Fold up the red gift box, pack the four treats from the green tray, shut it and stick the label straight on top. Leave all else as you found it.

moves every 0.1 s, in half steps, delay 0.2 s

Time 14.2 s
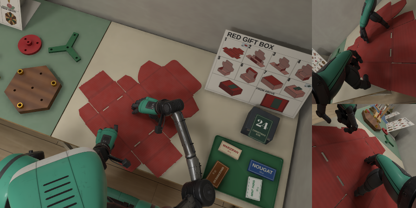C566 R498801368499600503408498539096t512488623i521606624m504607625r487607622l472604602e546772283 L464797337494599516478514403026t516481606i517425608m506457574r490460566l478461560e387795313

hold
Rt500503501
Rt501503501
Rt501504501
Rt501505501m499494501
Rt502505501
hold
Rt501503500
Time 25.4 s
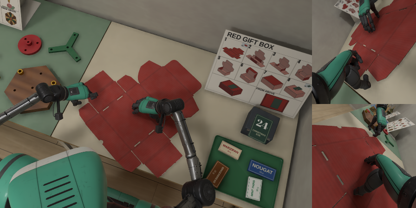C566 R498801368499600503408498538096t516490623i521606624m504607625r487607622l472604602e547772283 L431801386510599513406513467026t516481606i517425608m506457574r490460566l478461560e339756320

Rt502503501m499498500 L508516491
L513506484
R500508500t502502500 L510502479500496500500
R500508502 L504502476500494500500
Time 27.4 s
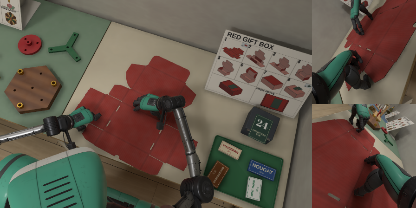C566 R499801372499600503408498539096t514490622i521606624m504606625r487607622l472604602e545771285 L437805360506599515418513444026t516482607i517425608m506457574r490460566l478461560e334755312

hold
hold
Rt502503501
hold
Rt503503501
hold
hold
Rm499500501 Lt502499500
Rt503503501
hold
Lt502499499
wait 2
Rt503502501 Lt503499500
hold
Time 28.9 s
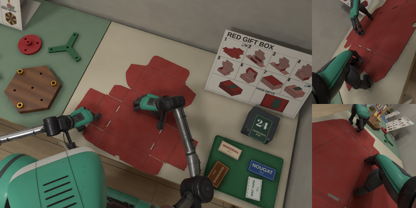C566 R499801372499600503408498538096t515490623i521606624m504606626r487607622l472604602e545771285 L437805360506599515418513444026t516482606i517425608m506457574r490460566l478461560e334755312

Rt504502500
Rm499501500
hold
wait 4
Rm499500500
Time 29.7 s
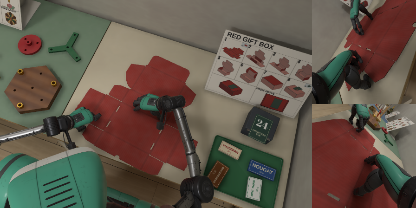C566 R499801372499600503408498538096t516490622i521606624m504606625r487607622l472604602e545770285 L437805360506599515418513444026t516482606i517425608m506457574r490460566l478461560e334755312

hold
Rt502502501 Lt502499500
hold
Rt502502500
Rt502502500
Rm499501500
hold
Lt502498500
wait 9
Rt501502501
hold
Rm499500501
Rt501502500
hold
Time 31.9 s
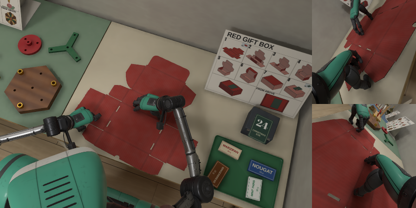C566 R499801372500600503408499539096t516490623i521606624m504606625r487607622l472604602e545770285 L437805360506599515418513444026t516482606i517425608m506457574r490460566l478461560e334755312

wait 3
Rt502502501
hold
hold
Rt502502500 Lt503498499
hold
Rm500500499
hold
hold
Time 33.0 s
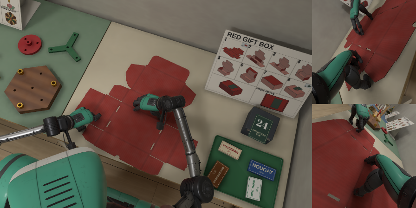C566 R499801372499600503408498538096t516490622i521606624m504607626r487607622l472604602e545771285 L437806360505599515418513444025t517481606i517425608m506457574r490460566l478461560e334755312

Lt502500500
Rm500500501
hold
R501500492m500499501 L510494504500496500500
R506488479500504502500 L521482508500490500500t502501500
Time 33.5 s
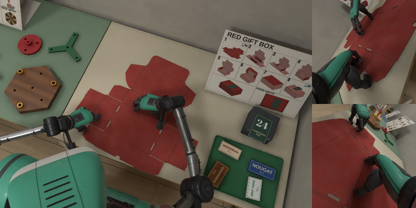C566 R499801372500600503408499539096t516490622i521606624m504607625r487607622l472604602e545770285 L437806360506599515418513444025t517481606i517425608m506457574r490460566l478461560e334755312

R513478460500506502500 L537474509500482500500
R523474439501510504500t499497501 L554476505500476500500t499501501
R528478420503512507500t498496501 L563482499500470500500t498500500
R532484408503514507500 L563486489502466500500t498500500
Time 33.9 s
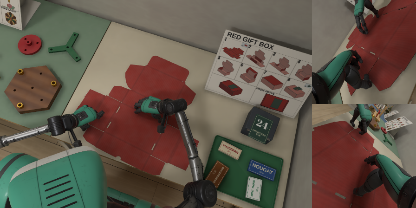C566 R503797362498600503410497544096t517490623i521606624m504606625r487607622l472604602e550771278 L445801361504599515426513434026t518482606i517425608m506457574r490460566l478461560e343768314

R535486405503514507500 L554490479502464500500t498500500
R535488403503514507500 L546492470500464500500
R538488401501514506500 L536496460500464500500
R538488401501516506500 L527498450500464502500
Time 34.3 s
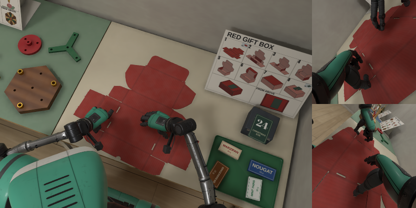C566 R509795346494600507414492551096t515488623i521606624m504606625r487607622l472604602e560770255 L455800358501599516443513419026t516482606i517425608m506457574r490460566l478461560e362784315

R532492408501514506500 L519502440502466502500
R526498419501510504500e533396396 L512504433502468500500
R520504432501508504500e528372422 L502506429500470500500
R509512449500506502500e517396448 L498510433500474500500
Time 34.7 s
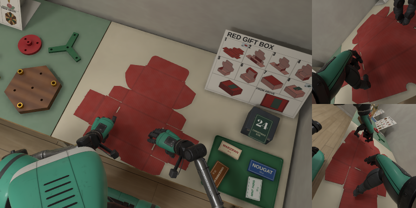C566 R515793327491599509420488559096t515488623i521606624m504606625r487607622l472604602e567754231 L459800346497599516464514408026t516482607i517425608m506457574r490460566l478461560e375792311

R501520462500504502500e497464461 L495516438500478502500
R501530474e485520469 L496526453498484502500e515520452
R502532486e489526482 L497528469498488502500e506516444
R507524505 L502522490e506514454
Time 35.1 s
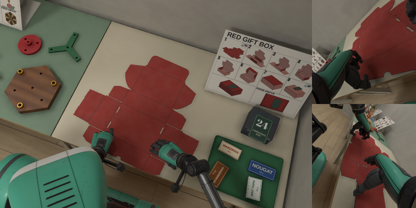C566 R516797319490599510422486562096t515488623i521606624m504606625r487607622l472604602e568743222 L459802334495599515480514403026t516482607i517425608m506457574r490460566l478461560e380796304

R513510521 L507510507e511508473
R519502530498496500500 L513504517e515506484
R522500536500490500500 L518502515500502500500e518506489
R521498540500488500500 L522502516502504500500e520506489
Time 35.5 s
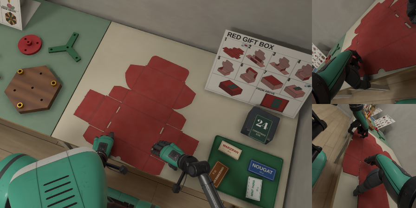C566 R519800321490599509422486561096t515488623i521606624m504606625r487607622l472604602e568745225 L460805334494599514482513402026t516481606i517425608m506457574r490460566l478461560e382798297

R521500542500486500500 L522502516e522506490
R519500540500488500500 L522502516500502500500t501500500e521504496
R516500535500488500500t499501500 L520502514500502500500
R512500524500492500500 L514502511
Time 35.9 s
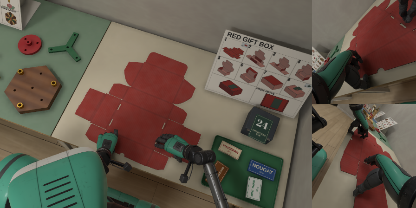C566 R523800330489599509417486554096t516487623i521606624m504606625r487607622l472604602e566757233 L464805337494599514480513403025t515481606i517425608m506457574r490460566l478461560e387800295

R507498517 L509502508t502501501
R500488514500498500500t499501501 L502500498
R489474514500496498500 L495496491e499502484
R474470530499496496500 L496496489e497504481
